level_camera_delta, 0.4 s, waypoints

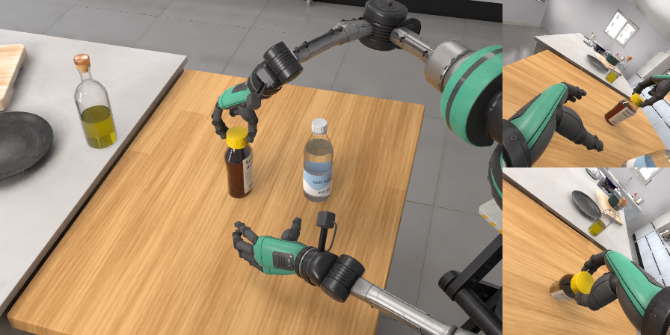R -71 860 1076, 0 100 1, -91 -1 40, 43, tips 14 16 124, 24 73 125, 6 74 126, -10 43 56, -22 42 50. L -9 914 856, -10 34 94, 99 -1 11, 96, tips 15 11 123, 21 -104 125, 4 -104 125, -13 -104 121, -28 -103 103. Camera 1028, -3 66 75, 100 5 0

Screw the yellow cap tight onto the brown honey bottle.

R500501500500500500517t500492500i500512500m500512499r500499502l500499503 L500500500500500500500t500500500i500500500m500500500r500500500l500500500
